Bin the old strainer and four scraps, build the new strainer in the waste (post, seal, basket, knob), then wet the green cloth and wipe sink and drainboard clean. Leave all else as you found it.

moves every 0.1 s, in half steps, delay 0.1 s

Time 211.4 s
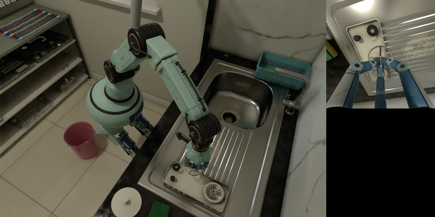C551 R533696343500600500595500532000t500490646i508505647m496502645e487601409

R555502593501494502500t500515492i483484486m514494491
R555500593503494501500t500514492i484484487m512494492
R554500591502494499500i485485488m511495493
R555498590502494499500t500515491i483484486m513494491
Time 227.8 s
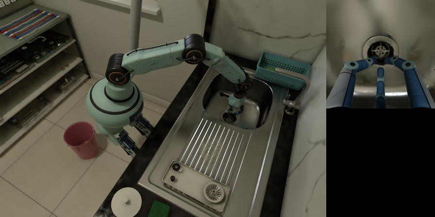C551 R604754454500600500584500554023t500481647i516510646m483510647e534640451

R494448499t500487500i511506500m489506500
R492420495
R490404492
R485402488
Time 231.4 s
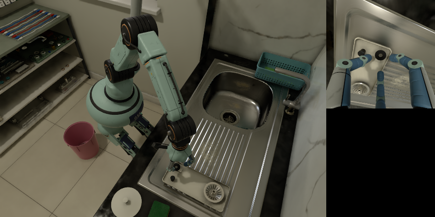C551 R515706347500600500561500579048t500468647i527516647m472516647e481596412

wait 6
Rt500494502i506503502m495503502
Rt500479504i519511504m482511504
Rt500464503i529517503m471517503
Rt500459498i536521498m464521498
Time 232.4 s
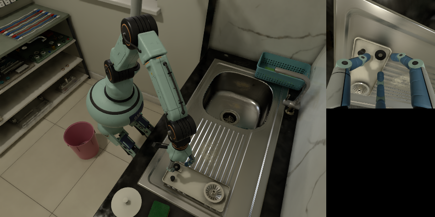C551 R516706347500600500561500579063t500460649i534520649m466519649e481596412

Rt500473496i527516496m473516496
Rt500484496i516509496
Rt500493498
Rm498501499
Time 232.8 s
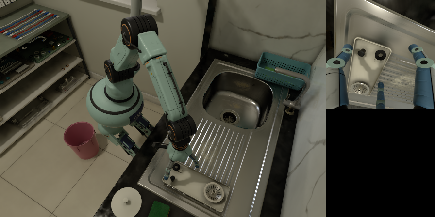C551 R516706347500600500561500579142t500421648i569540647m431540648e481596412

hold
Rt500506500i496498500m504498500
R500502500500502500500t500513500i490494500m510494500
R500502500500506500500t500512500i490494500m510494500
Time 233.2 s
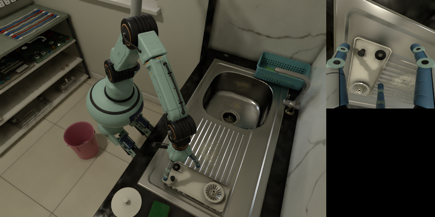C551 R516706347500600500561500579142t500418647i570540647m430540647e481596412

R501506497500508500500t500510499i491495499m509495499
R501508497500510500500t500507500i491495500m509495500
R500508500500510500500t500505500i490494500m509494500
R500508500500510500500t500505500i490494500m510494500
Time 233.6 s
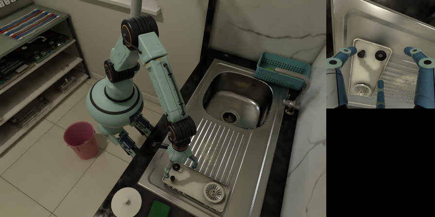C551 R516707347500600500565500576116t500433647i557533647m443533647e481597411

R500508500500512500500t500506500i490494500m510494500
R500510500500512500500t500508500i490494500m510494500
R500510500500510500500t500508500i490494499m510494499
R500508500500510500500t500509500i490494495m510494495
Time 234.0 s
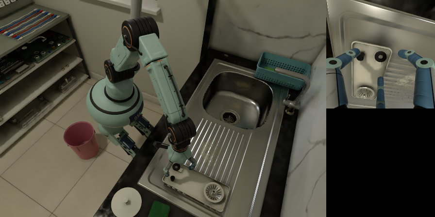C551 R516709347500600500572500570093t500441647i545526647m455526647e481598410

R500508500500510500500t500509500i490494491m510494491
R498510501500510500500t500509500i488493487m512493487
R498510501500512500500t500511495i496498494m506497493
R500508500500512500500t500512491i497498494m504498494
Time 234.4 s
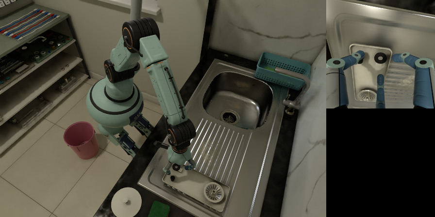C551 R516711347500600500577500564064t500452647i531518638m469518638e482598410

R500508500500510500500t500512489i498499498m502499498
R500508500500510500500t500510494i497498498m502499498
R500508500500510500500t500508500i491495496m509495496
R500510500500510500500t500498502i499500500m501500500
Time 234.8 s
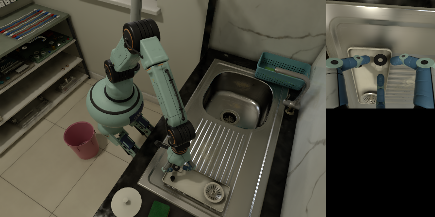C551 R515713347500600500582500557048t500467636i527516633m473515633e482599409

R500510500t500499496m499501501
R500510500t500501496i501501501m499501501
R500510500t500502496i502501501m498501501
R500510500
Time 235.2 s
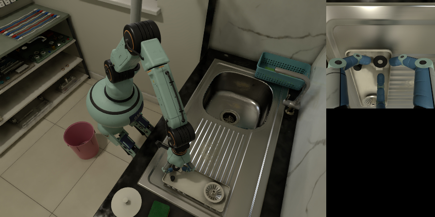C551 R515715347500600500584500554044t500468634i525515633m475515632e483600408

R500510500
R500510500i501500500
R500510500m499500500
R500510500
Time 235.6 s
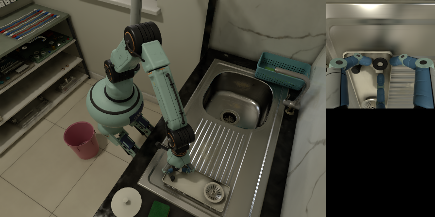C551 R515717347500600500584500554044t500470633i526515633m474515633e483601407

R500510500
R501510497
R501510497
Ri502501504
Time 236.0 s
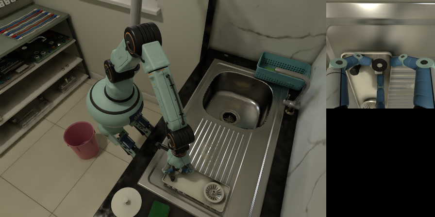C551 R516718347500600501584500554044t500470633i526514630m474515633e484601407

hold
hold
Ri502502505
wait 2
R499506498498508501500i503502506
R498502497498516501500i503503506
R498498497497524499500
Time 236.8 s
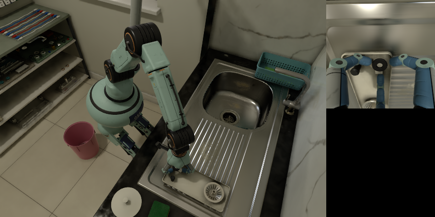C551 R515717347500600501586500550044t500470633i526514632m474515633e484601407

R499496498497530499500
R500498500498534501500i502503503
R500502500498536501500
R500502500500536500500i501502501
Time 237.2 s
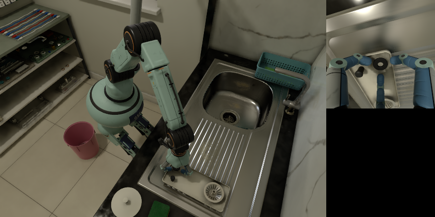C551 R515716347500600500596500529046t500470633i528516635m474515633e483600407

R500502500500536500500
R502502499500536500500i500502500
R502502499500538500500
R502502499498538501500i500501499
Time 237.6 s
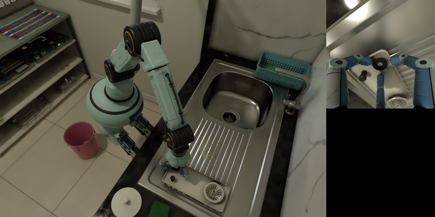C551 R515716347500600501600500502046t500470633i528517635m474515633e483600407

R500500500498534501500i499499498
R500500500500528500500
R500504500500524500500i498498498
R500506500500516500500i498498498
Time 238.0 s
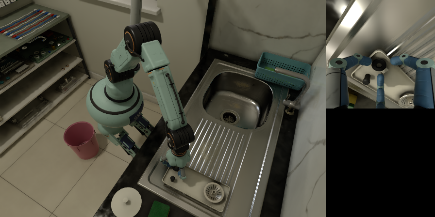C551 R515717347500600500598500478046t500470633i528516634m474515633e483601407

R500508500500510500500
R500508500500508500500m503499499
R500508500t500501500i495498498m506497497
R500508500t500503500i493497498m507496497
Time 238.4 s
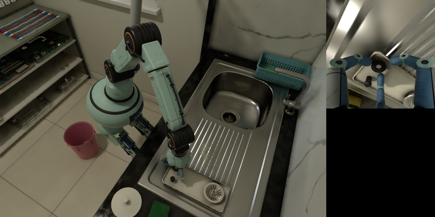C551 R515718347499600500595501470045t500470631i528515633m475515632e484601407

Rt500501501i495498499m504498499
Rt500499501i496499499m502499499
Rt500497502i497500500m501501500
Ri498500500
Rt500496502m500501500
Ri499501500m500502500
hold
Rm500501500
R499502498t500496503
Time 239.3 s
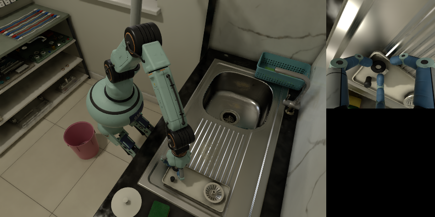C551 R515718347499600500595501470043t500472630i528515633m475514632e484601407

R499498498i500501500
R496496498
R492498495m499500500
R495502496
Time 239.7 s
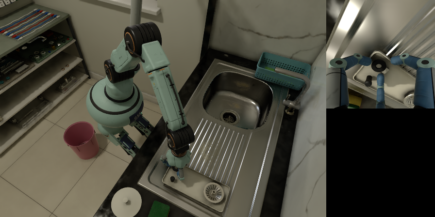C551 R515717347499600500595501470046t500469633i529516633m475514632e483601407

R498508497t500501500i496498499m502499499
R499510498t500503499i493496497m505497498
R499510498i492496497m506497498
Rt500503500
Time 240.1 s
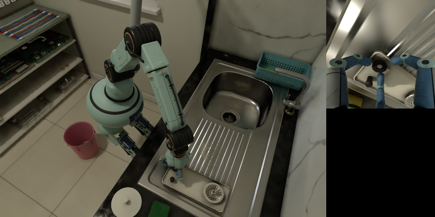C551 R514718346499600500595501470044t500471631i529516633m477513631e483601407

Rt500501501i493497498m502500500
Rt500499501i494498498m501501500
Rt500498502i495499499m500501501
Rt500497502i496499499m499502501
Ri497499499
hold
Rt500497502m499501500
Rt500496502i498500500
R500502500m499501500
R500496500
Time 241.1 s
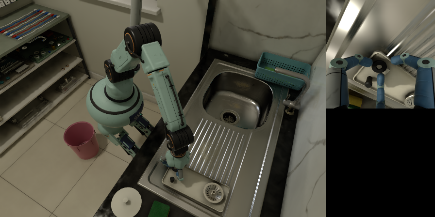C551 R514718346499600500595501470044t500472630i530516633m476514632e483601407

hold
Rt500500501i497499499m501499500
Rt500503500i494497498m504498499
Rm504497498
Rt500502499i494497497
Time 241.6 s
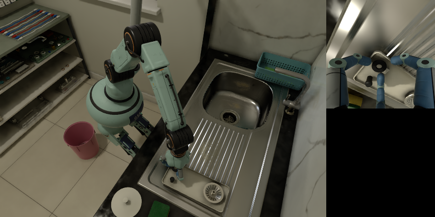C551 R514717346499600500595501470044t500470632i528516633m476514632e483601407

Rt500503499i495498498m503498499
R500498500500502500500t500502500i497499500m501499501
Rt500498501i503502502m494503502
R500500500t500496501m493504502
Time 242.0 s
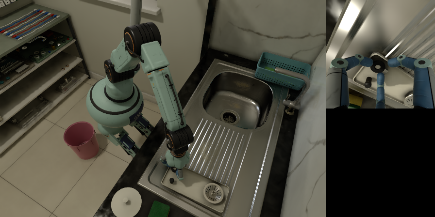C551 R514717346500600500595500470035t500473631i522513631m480512631e483601407

Rt500497501
Rt500498500i502501500
R500496500t500499500
R500492500
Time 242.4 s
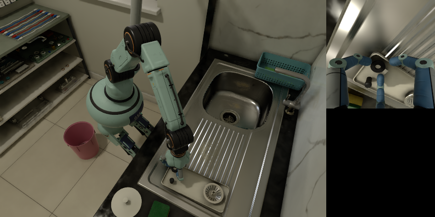C551 R514717346500600500595500470044t500469632i526515633m474515632e483601407

R500488500
R500488500
hold
hold
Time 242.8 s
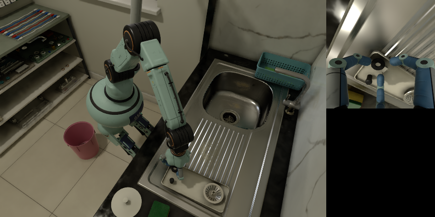C551 R514715346500600500595500470046t500469632i526515632m473515633e483600408

R500500500
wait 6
R496500498i498499499m502499499
R494500494t500503500i495497498m506497498
R493502493t500501500i498499499m502499499
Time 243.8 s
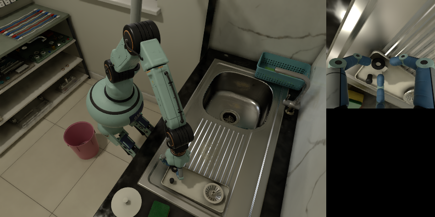C551 R514715346500600500595500470046t500469632i526515632m473515632e482600408

R494502494t500504498i495497498m505497498
R498506497t500501500i502501501m498501501
R499508498t500500501i502501502
R500508500
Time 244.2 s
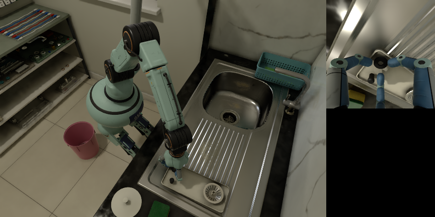C551 R513715345500600500595500469037t500472631i522513631m478513631e482600407

R500506500
R500504500
R500502500
hold
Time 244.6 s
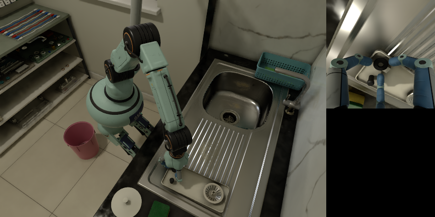C551 R513717345500600500595500469042t500471633i525514633m475514632e483601406

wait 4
R500502500t500506500i495497500m504498501
hold
Rt500505500m504498500
Rt500503500i495497500m505497500
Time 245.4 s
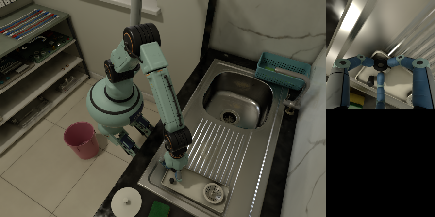C551 R513717345500600500595500470033t500476633i521512633m478513633e483601406

Rt500498500i499500500m505497500
hold
Rt500501499i497498498m502499498
Rt500504498i495497497m504498497
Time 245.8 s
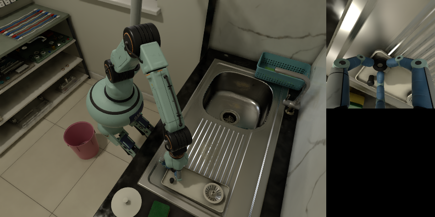C551 R513717345500600500595500469030t500475633i520512633m481510633e483601406

Rt500502499i497498498m502499498
Rt500502499i497498498
Rt500502499i496497498m502499499
hold
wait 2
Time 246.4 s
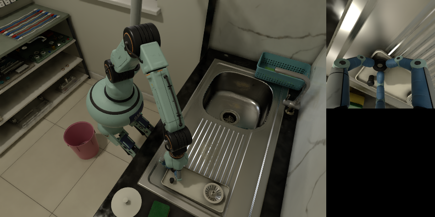C551 R513717345500600500595500470028t500476632i518511632m482510632e483601406

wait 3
R500494500
R500486500
R500482500
R500480500
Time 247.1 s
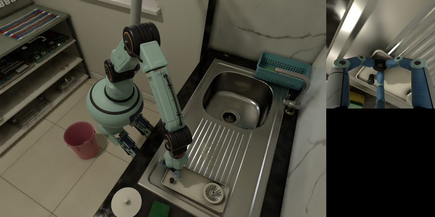C551 R513716345500600500595500470028t500476632i518511632m482510632e482600407

R500482500
R502484499
R503490501
hold
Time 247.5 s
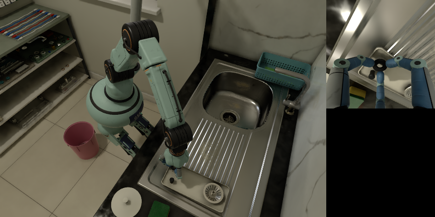C551 R513712345500600500595500469028t500476632i518511632m482510632e481599408

R500500500
hold
R500496500
R507480507500498500500
R517462520500494500500
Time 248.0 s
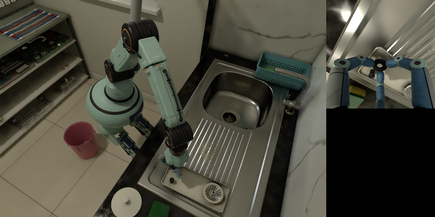C551 R513711345499600500595500469028t500476632i518511632m482510632e481599409

R531452539500490500500
R544452557500486500500
R556472569500482500500
R564490573502480499500
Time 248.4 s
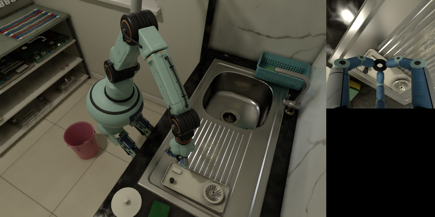C551 R520701353500600500597500476028t500476632i518511632m482510632e481594416

R566498577502480499500
R565498580502480499500t500503498i496496497
R565500580500480500500
R567500579502480499500
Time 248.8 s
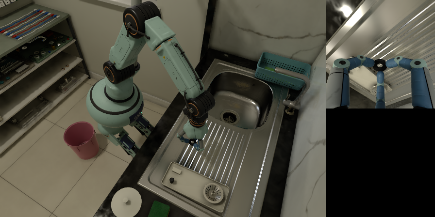C551 R534700370500600500600500492028t500476632i518511632m482510632e483592424

R563498576502478499500
R561496577502478499500
R563496579502480499500t500504498m503499498
R565496580502480499500m503499499
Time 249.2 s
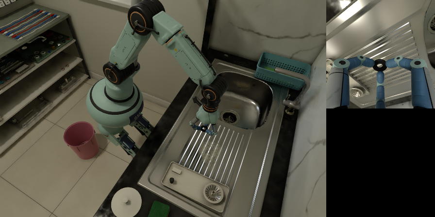C551 R548700387500600500600500508028t500476632i518511632m482510632e487592429

R570496579500480500500
R569496578500480500500t500503498m502499499
R567496579502478499500
R561498577502480499500m503499498
